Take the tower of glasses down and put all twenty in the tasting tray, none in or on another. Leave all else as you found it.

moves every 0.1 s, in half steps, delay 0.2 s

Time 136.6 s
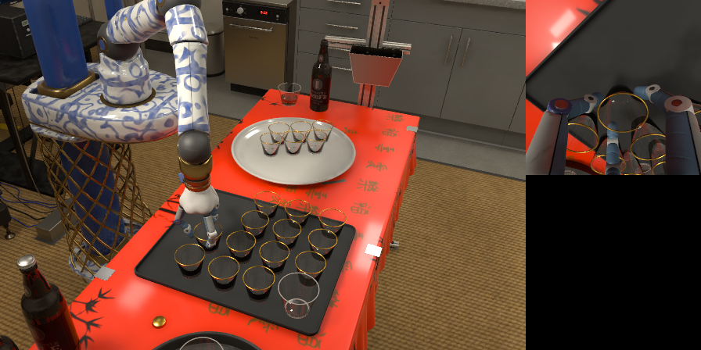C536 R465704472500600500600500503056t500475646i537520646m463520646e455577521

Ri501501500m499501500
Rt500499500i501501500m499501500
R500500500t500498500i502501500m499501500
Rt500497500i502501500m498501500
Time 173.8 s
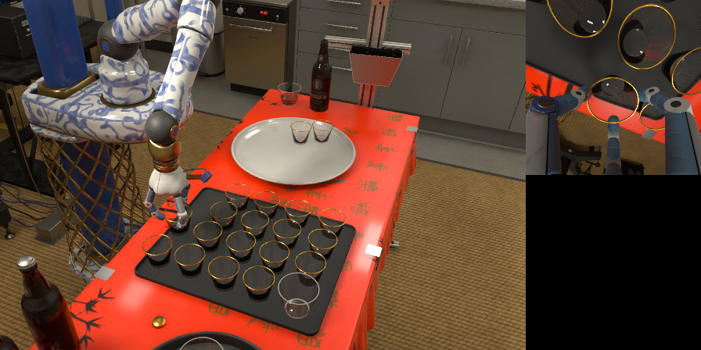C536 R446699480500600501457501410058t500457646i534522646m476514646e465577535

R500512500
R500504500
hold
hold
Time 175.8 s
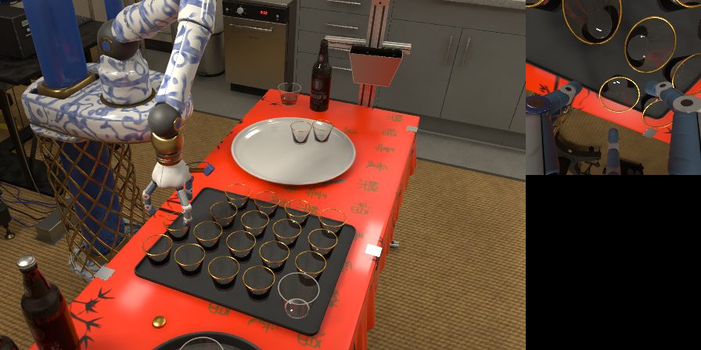C536 R449694485500600500457500410099t500442646i550529646m450529647e465574538

R565498588502502499500e515482578
R566498590502504499500
R566498590500504500500
R566498590500504500500
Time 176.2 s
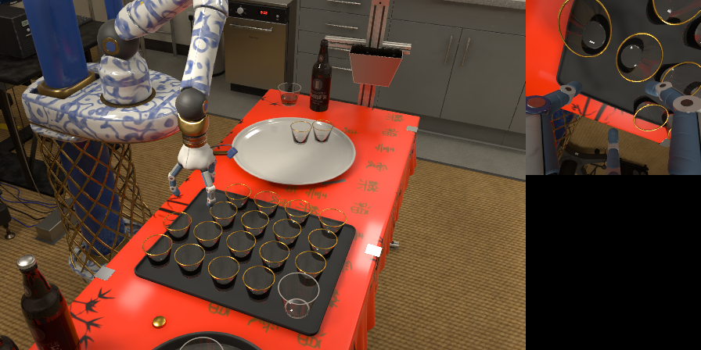C536 R462693503500600500455500410099t500442646i550529646m450529647e469569554

R566498590502504499500
R565498588502504499500e502502582
R566498590502504499500
R566498591500504500500
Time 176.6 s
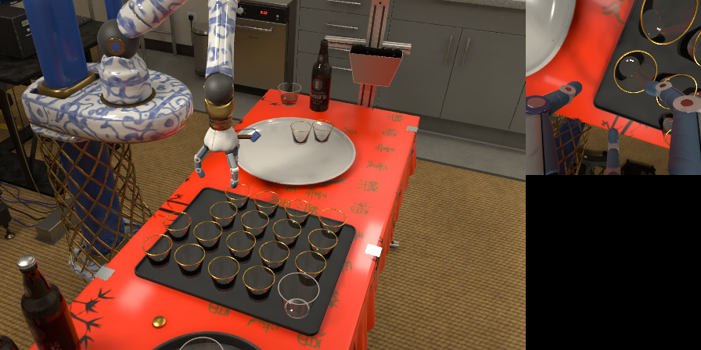C536 R477693523500600499452500412099t500442646i550529646m450529647e469567572

R565498588500504500500
R567498589502504499500
R566498590502504499500e490516569
R566498590e489520567
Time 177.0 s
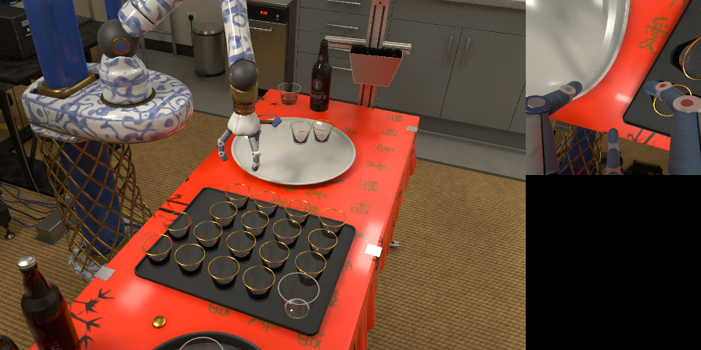C536 R491692542500600499450499414099t500442646i550529646m450529647e468568590

R565496588500504500500e489520561
R565498588e490522554
R565498588502504499500e490526550
R566498590501504497500e493530546
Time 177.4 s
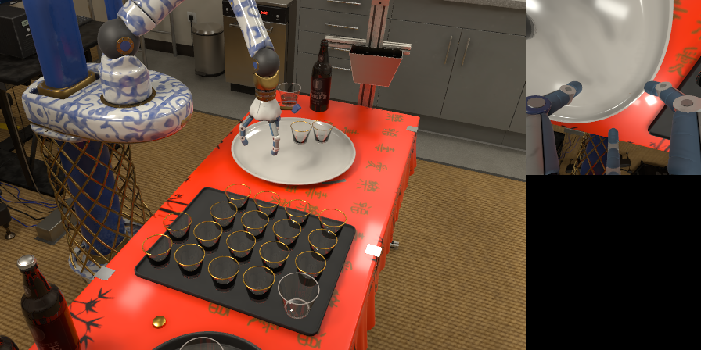C536 R505692562499600499447499415099t500442646i550529646m450529647e466572605

R565498588501504497500e494530542
R565498588502504499500
R567500587
R563500584501502497500
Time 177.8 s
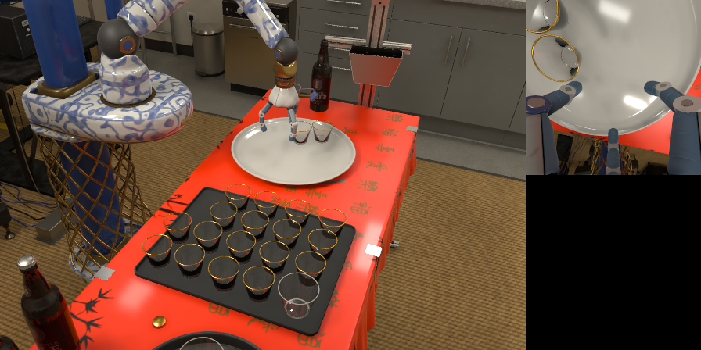C536 R519692582500600499444499417099t500442646i550529646m450529647e464579615

R553504569
R539506551
R520512528
R509516511
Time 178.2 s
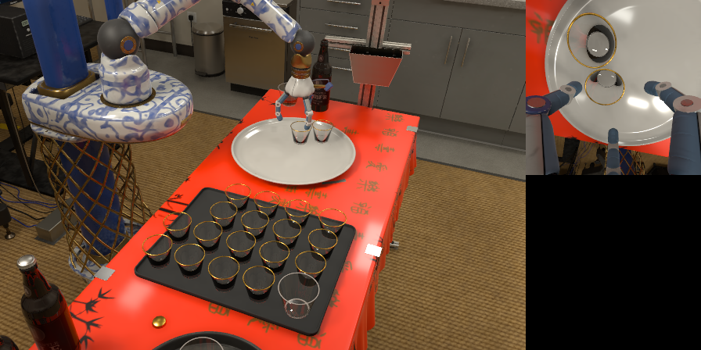C536 R532692599500600499443499418099t500442646i550529646m450529647e465587621

hold
R502502499
R500500500500500500500
hold
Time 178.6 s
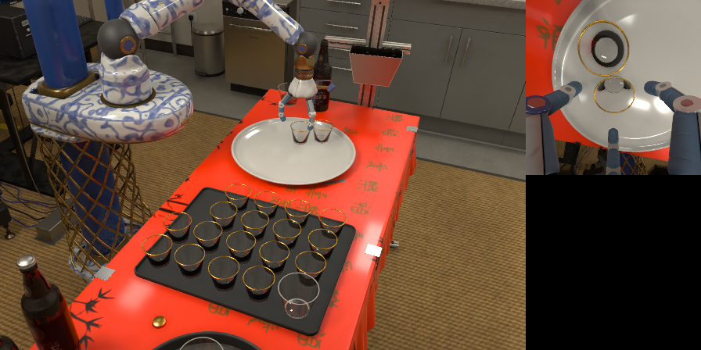C536 R534695602500600500443500418099t500442646i550529646m450529647e466591621

hold
R501514497t500503500i497499500m503499500
R504528498t500509500i492496500m508496500e508524503
R504534498t500512500i489494500m511494500
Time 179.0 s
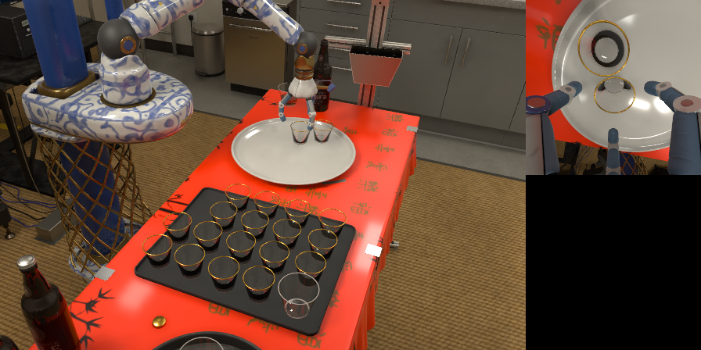C536 R534695602500600500443500418099t500442646i550529646m450529647e466591621

R502530499i489494500m510494500
R499520498t500507500i490494500m510494500
R500510500t500509500i490494500m510494500
Rt500511500i490494500m510494500
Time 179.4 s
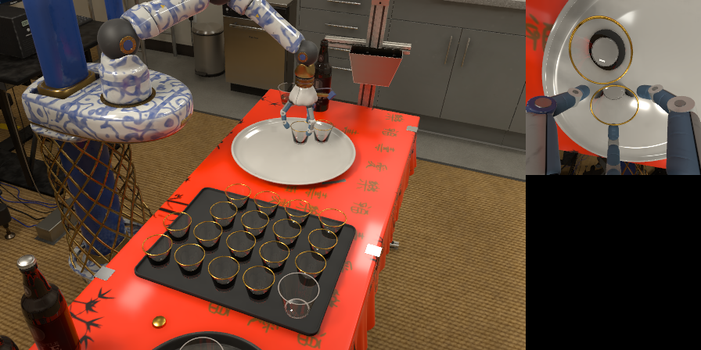C536 R534702601500600500443500418074t500454646i539522646m461523647e468596621

Rt500511500i490494500m510494500
Rt500501500i496498499m504498499
Rt500504498i492495497m508495497
Rt500508497i488493495m512493495
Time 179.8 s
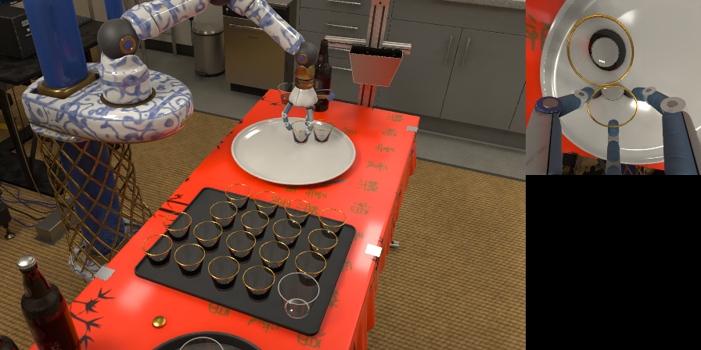C536 R534702601500600500443500418061t500460647i533519648m467519648e468596621

Ri489494497
R500496500m511495497
R499484498
R496466495
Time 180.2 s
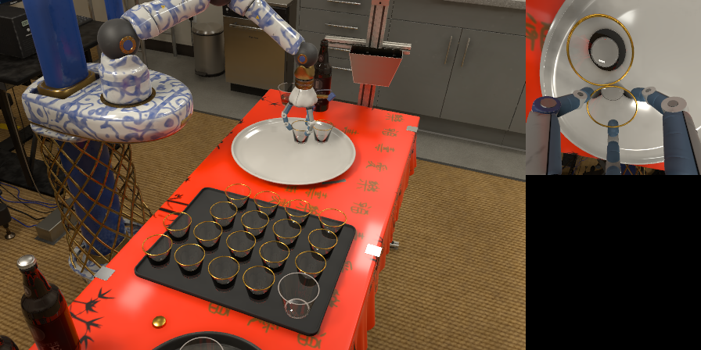C536 R534703601500600500443500418060t500460646i532518646m468518646e468596621

R483446481
R469436461
R452444438
R440462423e480444482
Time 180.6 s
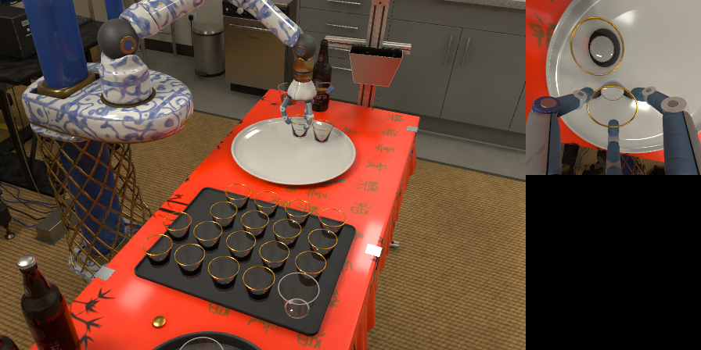C536 R532694598500600500443500418060t500460646i533518646m468519646e466591621

R431478414e486452478
R431488412499498503500e492458471
R430494410m509493498e498462464
R430498410e500466459
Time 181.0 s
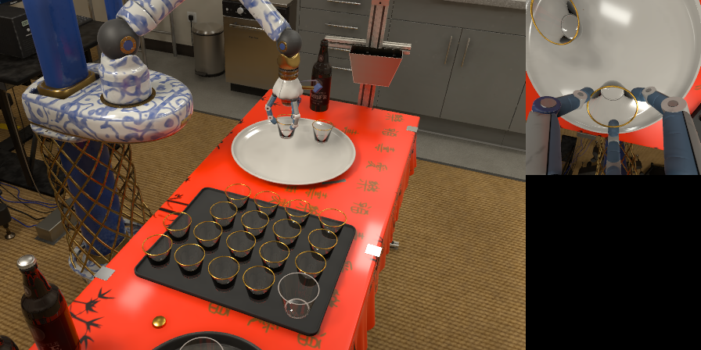C536 R519686582501600500444501417060t500460646i533518646m468519646e462577617

R430498410500498500500e503470455
R430498410
R432498409499498503500
R432498409m511495497
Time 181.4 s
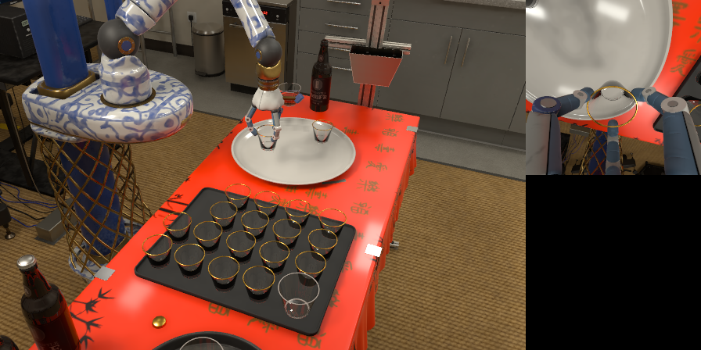C536 R506686565501600500445501417060t500460646i532519646m467518646e462569607

R430498410
R431498412498498501500e507486439
R431498412e508490436
R431498412e508492432
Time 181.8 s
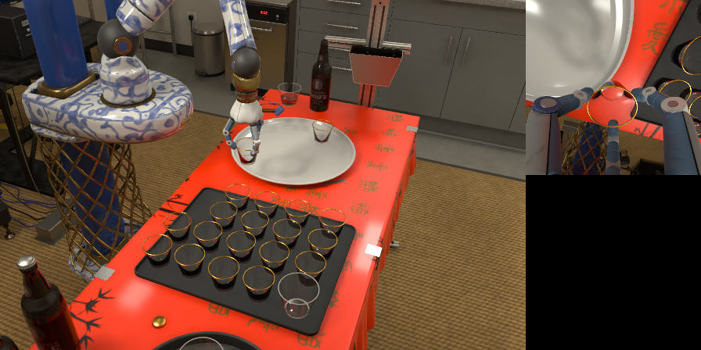C536 R491685545500600500446500416060t500460646i532519646m467518646e463564594

R431498412e507496428
R431500412500498500500e505500424
R433506411
R433518413
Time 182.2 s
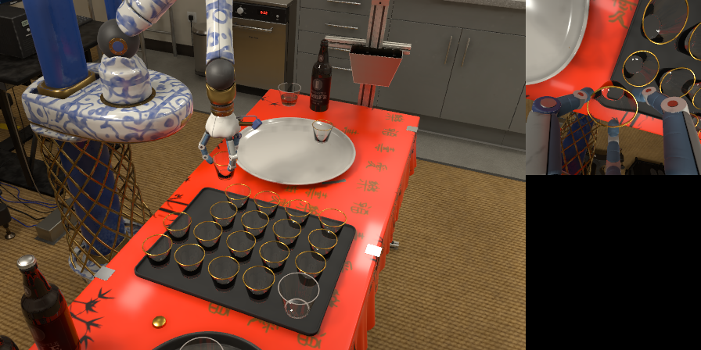C536 R474685523500600500447500415060t500460646i532518646m468519646e465562579

R439536421499498503500
R447554431
R466562454
R482562477e513544449
